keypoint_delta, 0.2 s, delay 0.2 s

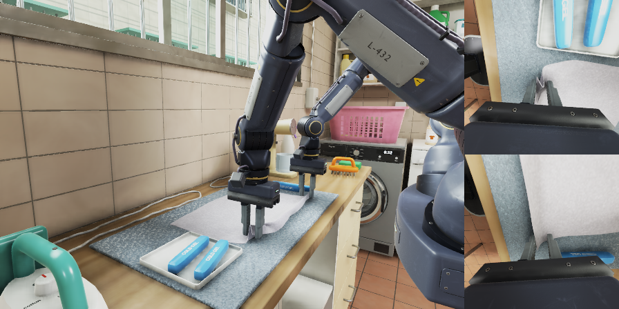R 254 287 911, 0 100 0, -85 0 52, 23. L 50 286 614, 0 100 1, -86 0 51, 21. Base. Camera 305, 0 17 99, 100 -1 0

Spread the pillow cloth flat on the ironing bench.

R505501496503499499496499503 L505501497497500503505500498 B500500500
